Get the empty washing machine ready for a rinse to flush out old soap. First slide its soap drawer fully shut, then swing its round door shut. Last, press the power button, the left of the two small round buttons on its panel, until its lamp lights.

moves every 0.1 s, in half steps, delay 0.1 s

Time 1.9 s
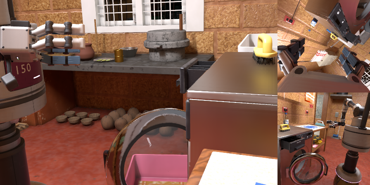C515 R469519421596510525473538589120e404431414

hold
R503500505497498503500
R509502512494496508491
R521504526485492516500
R533510541477488524485
R543512557467480531500
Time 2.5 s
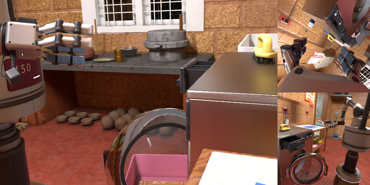C515 R472520424594519527467542585109e407428416

R549516570459474535488
R549516574453470536500
R549518579451466535485
R545518580452466531500
R541520582451464529486
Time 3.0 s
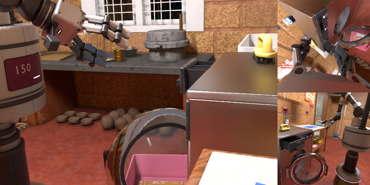C515 R484524442575556534435554554086e421410436

R539520583451462527500
R535520582451462525485
R533522582450460523500
R532522585450460521486
R530524585449460519500
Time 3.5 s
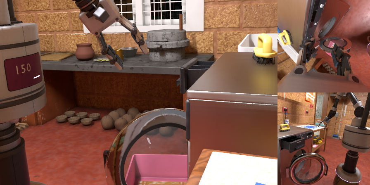C515 R493530463550583524414550504065e433400461

R526524586449460517485
R523524585448460515500
R524526587450460515483
R521528592450460513500
R522526596449458509480
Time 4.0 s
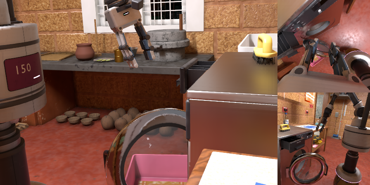C515 R500536485532595497415528454041e443401486

R524528605450458506500
R524530614454460505479
R524532620462462503500
R523532624471464499480
R525530624483466498500
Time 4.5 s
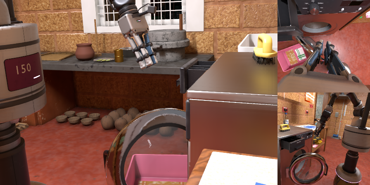C515 R505544513533590471437498422009e449411516

R525530626492468500500
R529530623500472498500
R533530624503476497500
R544526609507480494500
R553522588507486494500
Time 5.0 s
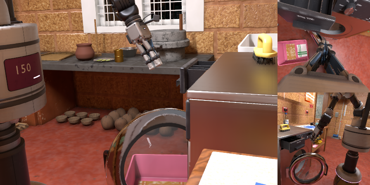C515 R512552545542588475458494409000e450424535

R549518558507492494500
R538510530505496495500
R525504510
R515500502503500497500
hold
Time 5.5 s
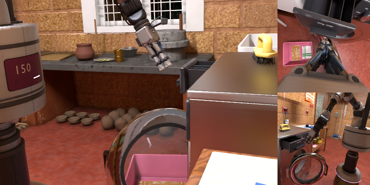C515 R522555555546587480463499407000e452433540

hold
hold
R502500500
R504502499
R513504493
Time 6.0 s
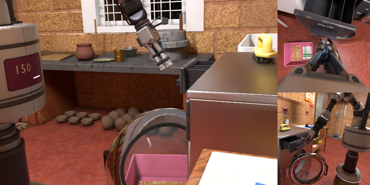C515 R522555556547586481463500407000e452433539

R524508488
R542514479
R555516474
R559510473
R558504475
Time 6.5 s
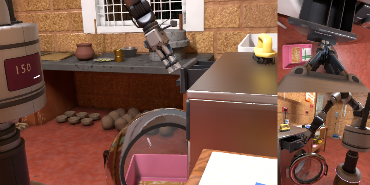C515 R532558551546587481462500407000e456438537

R564500476
R573500471
R581500467
R577500468
R573498469
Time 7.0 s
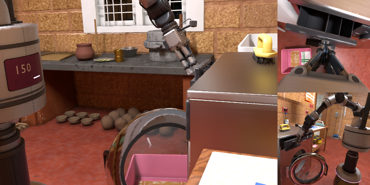C515 R549558544546587481462500407000e463447530

R565498473
R550498479
R536500487
R527500491
R521500493
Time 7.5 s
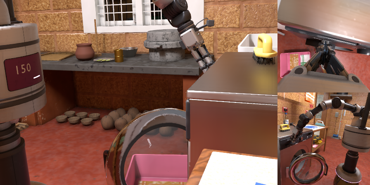C515 R562558539546587481462500407000e467459525

hold
hold
hold
R500500500
R485500508500502500500
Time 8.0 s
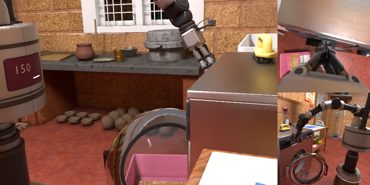C515 R563558539546587481462500407000e467460525

R454500522503504503500
R422502536503504505500
R405504542503506505500
R398512544502508508500
R395524543502510508500
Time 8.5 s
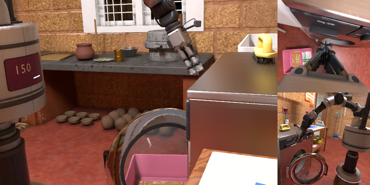C515 R547558546543588482459501409000e464450529

R395534541502512508500
R398544536504516507500
R401552533504518507500
R406560528503518505500
R409568525501520506500
